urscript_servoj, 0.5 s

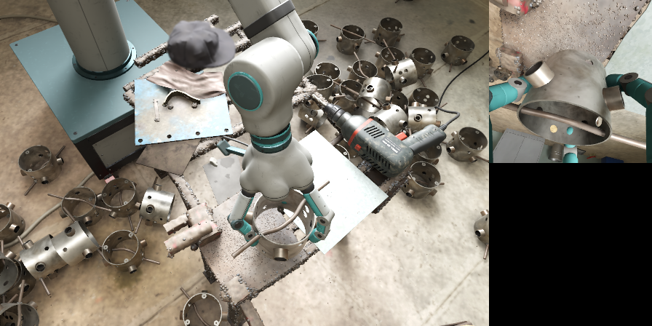R joints -7 89 8 32 -12 27 -61, 850 3 538, 40 -5 -91, 21 98 4, 104, tips 0 -65 178, 56 31 179, -50 28 178. Camera 966 -209 1121, -38 34 -86, 62 78 4
servoj([-0.1169, 1.5535, 0.1465, 0.5641, -0.2090, 0.4797, -1.0703])
rq_move(111)
set_thumb([0.000, -0.065, 0.178])
set_index([0.056, 0.031, 0.179])
set_middle([-0.050, 0.028, 0.178])

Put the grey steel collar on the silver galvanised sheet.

servoj([-0.2717, 1.3856, 0.2790, 0.6860, -0.3798, 0.4341, -0.7648])
rq_move(131)
set_thumb([0.000, -0.042, 0.175])
set_index([0.025, 0.015, 0.171])
set_middle([-0.021, 0.011, 0.169])
